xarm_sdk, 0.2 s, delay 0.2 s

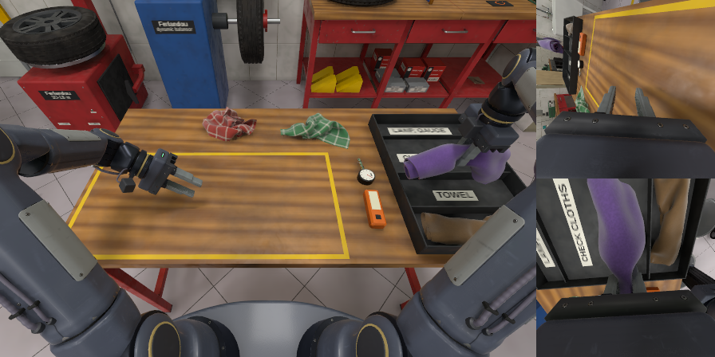R 470 -475 158, 0 0 -100, -100 0 0, 18. L 437 200 75, -6 -79 -61, -20 61 -77, 35. Base. Head 0 52. Camera 48 0 616, 61 0 -79, 0 -100 0
right.set_servo_cartesian([470.3, -474.7, 158.1, 179.8, 0.1, -90.0])
right.set_gripper_position(139)
left.set_servo_cartesian([437.0, 199.5, 74.9, -128.6, -11.2, -175.2])
left.set_gripper_position(268)
base.move(0.0, 0.0, 0.0)
head.move(0.1, 52.1)

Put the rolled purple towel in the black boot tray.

right.set_servo_cartesian([471.5, -531.0, 146.9, 179.9, 0.0, -89.8])
right.set_gripper_position(76)
left.set_servo_cartesian([437.0, 199.3, 75.0, -128.6, -11.2, -175.2])
